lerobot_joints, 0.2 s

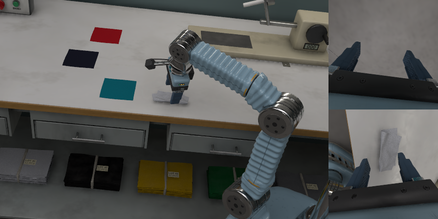R joints 86 -29 11 91 -14 87 134, 90 -540 908, -20 -26 -94, -48 -82 33, 62. L joints -28 13 -4 59 -19 115 17, 425 203 956, 0 0 -100, 0 100 0, 94. Torso joints 251. Camera 981 214 1768, -59 -51 -63, -72 69 11
{"right_j1.pos": 86.3, "right_j2.pos": -29.3, "right_j3.pos": 10.6, "right_j4.pos": 90.5, "right_j5.pos": -14.3, "right_j6.pos": 86.5, "right_j7.pos": 134.0, "right_grip.pos": 66, "left_j1.pos": -27.6, "left_j2.pos": 12.7, "left_j3.pos": -3.9, "left_j4.pos": 59.2, "left_j5.pos": -19.3, "left_j6.pos": 115.2, "left_j7.pos": 16.5, "left_grip.pos": 100, "t1.pos": 250.7}

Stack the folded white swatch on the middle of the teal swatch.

{"right_j1.pos": 83.2, "right_j2.pos": -23.4, "right_j3.pos": 3.8, "right_j4.pos": 82.2, "right_j5.pos": -8.7, "right_j6.pos": 94.3, "right_j7.pos": 125.9, "right_grip.pos": 66, "left_j1.pos": -27.6, "left_j2.pos": 12.7, "left_j3.pos": -3.9, "left_j4.pos": 59.2, "left_j5.pos": -19.3, "left_j6.pos": 115.2, "left_j7.pos": 16.6, "left_grip.pos": 100, "t1.pos": 250.7}
